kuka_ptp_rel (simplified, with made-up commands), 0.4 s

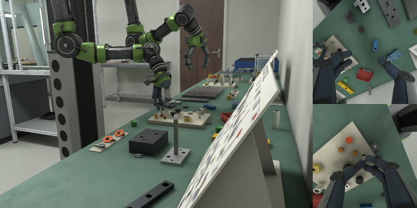R joints -38 -1 90 -33 -70 -116, 436 -10 56, -3 1 -100, -94 33 3, 0, tips 0 -9 145, 12 10 147, -12 3 145. L joints -12 4 111 -38 -98 -120, 502 201 214, 0 0 -100, 50 86 0, 60, tips 0 39 146, 12 -38 146, -12 -38 146. Torso joints 816. Base. Camera 1011 -900 313, -55 81 -23, 83 56 -3

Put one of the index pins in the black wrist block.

R: PTP_REL {A1 0.01, A2 -0.14, A3 0.36, A4 0.04, A5 -0.18, A6 -0.13}
L: GRIP(59.8)
